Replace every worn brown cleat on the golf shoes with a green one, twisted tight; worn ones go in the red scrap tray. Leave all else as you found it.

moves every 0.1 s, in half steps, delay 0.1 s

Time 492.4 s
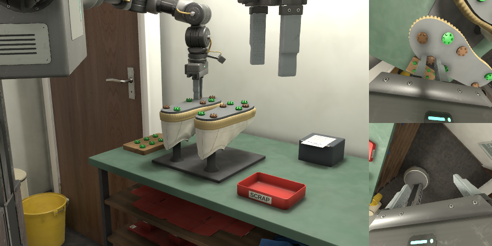C515 R530521390500600500514500401110e481419363 L511578614499600500477500403021e457488629

L500502498500396500500e500500500
L500500500500424500500
L500496500500456500500
L500492500
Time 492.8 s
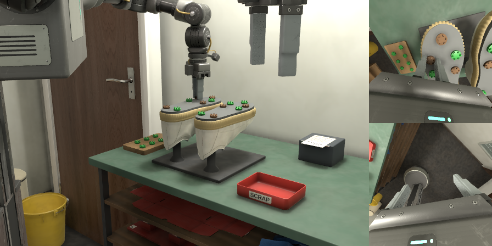C515 R530520390500600500514500401110e480420363 L511577614500600500545500411021e457487629

L500492500
L500496500500500500500
hold
hold
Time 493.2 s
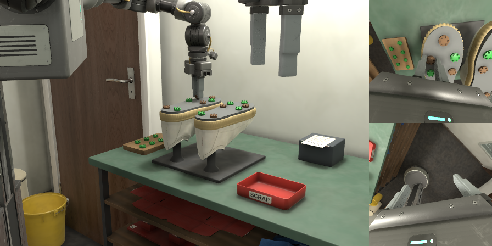C515 R530520390500600500514500401110e480420363 L511576614500600500552500415021e457487629

L503480497499504498500e497482503
L507458487499508496500e497462503
L520446462500512494500e512450495
L535448435499512496500e535464482
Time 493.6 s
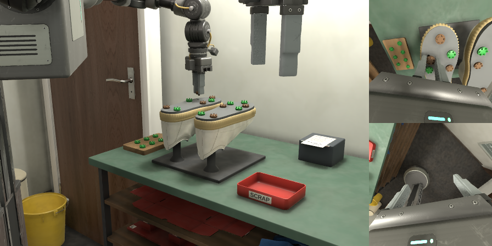C515 R530520390500600500514500401110e481420363 L512571612502600499549498413021e456484629

L549460413499512496500
L555472403499512496500
L559484397499512496500
L557490397499512496500
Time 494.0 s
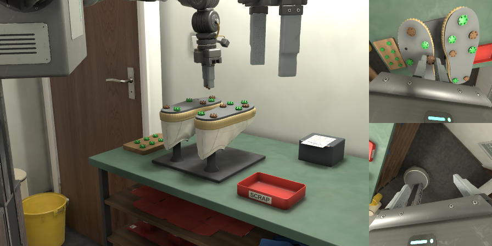C515 R530521390500600500514500401110e481419363 L522564595505600499542497409021e465479624

L555498396500512494500e572494444
L553504396500512494500
L553512396500510494500
L552520398500510494500
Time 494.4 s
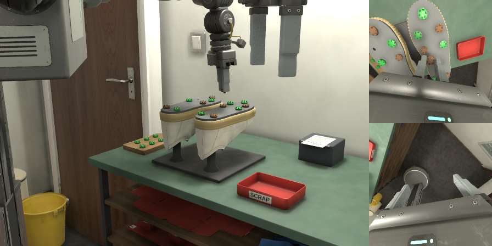C515 R530521390500600500514500401110e480420363 L533564574508600498534495406021e480478613

L551532397500512494500
L548538401500512494500
L543546403500512494500e554528425
L539554403500512494500e551532420
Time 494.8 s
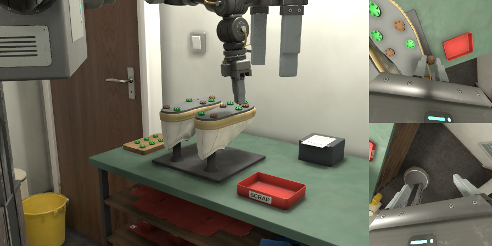C515 R530521390500600500514500401110e480420363 L543570554512599497527494404021e493483599

L534562407500512494500e542538424
L532570413500510492500
L529576417500510492500
L524582421502512492500
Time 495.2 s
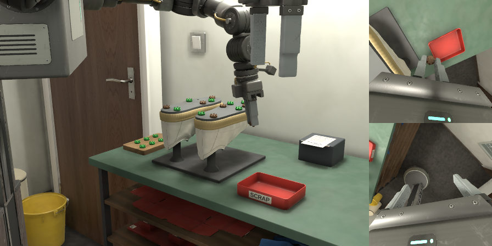C515 R530521390500600500514500401110e481419363 L550583535516599496519493402021e502490583

L521586425502512492500
L518590428501512494500
L515588434500512494500e509558424
L510580443500510492500
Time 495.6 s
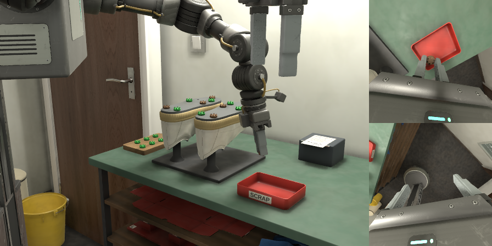C515 R530521390500600500514500401110e481419363 L554601520519598496510494401021e506503567

L508562459502508492500
L502542476501506496500
L502520492
L500506500
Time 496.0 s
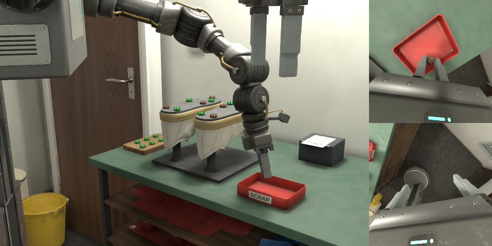C515 R530521390500600500514500401110e481420363 L555612512522597495505494400021e506511556

hold
hold
hold
L497516503
L494534509
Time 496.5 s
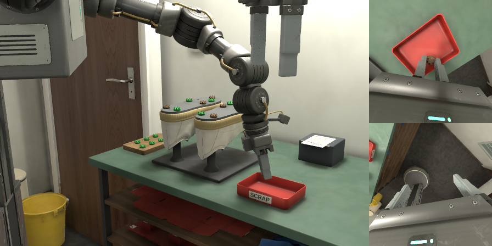C515 R530521390500600500514500401110e481420363 L555612512522597495505494400021e506512556

L493542511
L496536509500500498515
L497522505500500498509
hold
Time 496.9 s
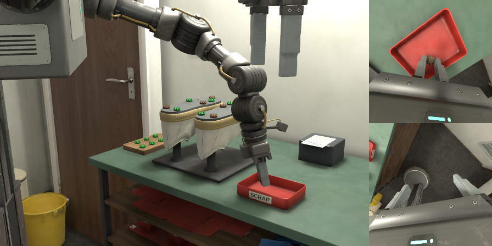C515 R530521390500600500514500401110e481420363 L554619514522597495505494400021e504517555

L500500500
L500496500
L500480500501504502504
L500456502501508502500
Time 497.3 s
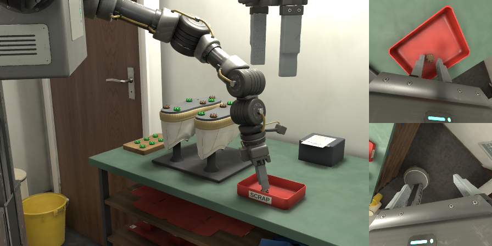C515 R530521390500600500514500401110e481420363 L554620514523597495505494400030e504518555

L493426513503510503500e515440531
L483406525503508503500e512424552
L474396537503508505500e507420562
L468396546503508505500e499420570
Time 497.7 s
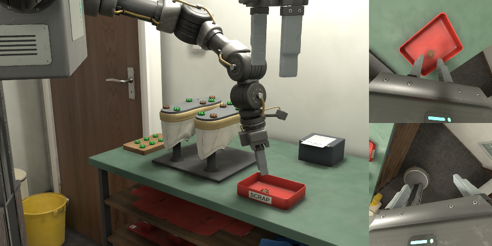C515 R530521390500600500514500401110e481420363 L553607516521598496499496400034e506507561

L466398553501510504500
L463402559503510505500
L457408564503510505500
L454416567503510505500
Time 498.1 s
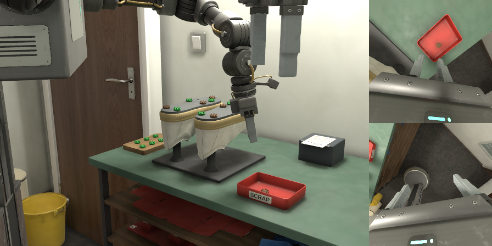C515 R530521390500600500514500401110e480420363 L546587526518598496493497400034e505492576

L450424576503508505500
L447432581503508505500e455444580
L441444586503510505500e446448585
L438454592503510505500
